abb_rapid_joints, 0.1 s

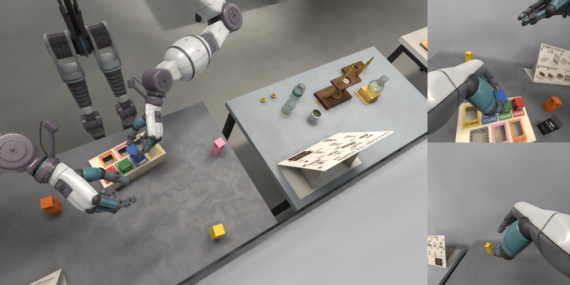R joints 109 54 -116 111 10 -17 140, 734 -82 357, 17 76 -62, 98 -7 19, 24, tips 22 27 153, 22 88 155, 8 55 93. L joints 42 50 -63 128 12 -48 105, 534 1 166, 10 -71 -70, -99 -13 0, 17, tips 21 -32 153, 23 -84 155, 9 -56 79. Torso joints 550. Base. Camera 978 -81 1049, -34 35 -88, 49 86 15
T_ROB_R: MoveAbsJ [109.0,54.4,-115.9,111.0,9.7,-16.9,139.5], vmax, fine, tool0;
T_ROB_R: g_MoveTo 23.7;
T_ROB_R: Set_thumb [21.7,27.3,153.1];
T_ROB_R: Set_index [22.2,88.0,154.6];
T_ROB_R: Set_middle [8.3,54.9,93.0];
T_ROB_L: MoveAbsJ [41.5,49.7,-63.1,127.7,12.3,-47.8,104.5], vmax, fine, tool0;
T_ROB_L: g_MoveTo 16.9;
T_ROB_L: Set_thumb [21.3,-32.4,152.6];
T_ROB_L: Set_index [22.7,-83.7,154.6];
T_ROB_L: Set_middle [8.9,-55.6,78.8];
Set_torso [550.1];
Set_base [0.0,0.0,0.0];

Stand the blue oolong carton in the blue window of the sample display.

T_ROB_R: g_MoveTo 23.5;
T_ROB_R: Set_thumb [21.8,26.8,153.2];
T_ROB_R: Set_index [22.8,87.3,154.6];
T_ROB_R: Set_middle [8.2,54.9,93.0];
T_ROB_L: MoveAbsJ [41.5,48.6,-63.3,126.3,12.3,-48.1,104.3], vmax, fine, tool0;
T_ROB_L: g_MoveTo 1.4;
T_ROB_L: Set_thumb [22.2,-41.4,150.8];
T_ROB_L: Set_index [23.6,-75.0,152.8];
T_ROB_L: Set_middle [8.9,-55.6,78.7];
